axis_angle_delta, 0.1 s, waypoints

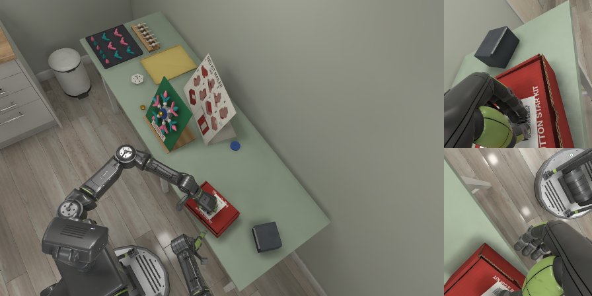R 434 -128 1027, 79 23 -57, -53 -22 -82, 60, tips 15 9 124, 21 84 125, 4 84 126, -12 85 121, -28 87 109. L 543 -14 937, 6 -4 -100, -48 88 -7, 7, tips 15 -35 124, 21 -57 125, 4 -57 125, -12 -57 122, -28 -59 109. Base. Camera 224 -346 2444, 34 34 -88, 82 -57 10

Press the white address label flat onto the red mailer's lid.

right position: 0.1 0.0 -0.1; rotation: -0.56 0.79 -0.24 0.3; gripper: 6.0; thumb: 0.0 0.0 0.0; index: 0.0 0.0 0.0; middle: 0.0 -0.1 0.0; ring: 0.0 -0.1 0.0; little: 0.0 0.0 0.0
left position: 0.1 -0.1 0.3; rotation: 0.60 0.45 -0.67 0.2; gripper: 0.0; thumb: 0.3 -2.6 -1.1; index: -0.1 1.4 -0.6; middle: 0.0 0.7 -0.3; ring: 0.0 0.0 0.0; little: 0.0 0.0 0.0
base: 0.0 0.0 0.0
